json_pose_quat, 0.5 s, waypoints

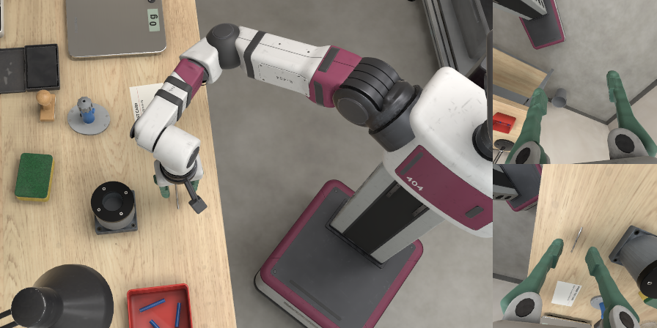R 333 -412 61, -1 1 -100, 77 -63 -2, 40. L 271 287 262, 0 0 -100, 0 100 0, 100. Camera 675 -156 1354, -34 -13 -93, -60 79 11
{"right": {"position": [0.333, -0.412, 0.061], "rotation": [0.009, -0.904, -0.427, 0.002], "gripper": 0.040}, "left": {"position": [0.271, 0.287, 0.262], "rotation": [0.000, 0.000, 1.000, 0.000], "gripper": 0.100}}

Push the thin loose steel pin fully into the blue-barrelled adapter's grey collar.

{"right": {"position": [0.336, -0.417, 0.049], "rotation": [-0.001, -0.924, -0.382, 0.000]}}
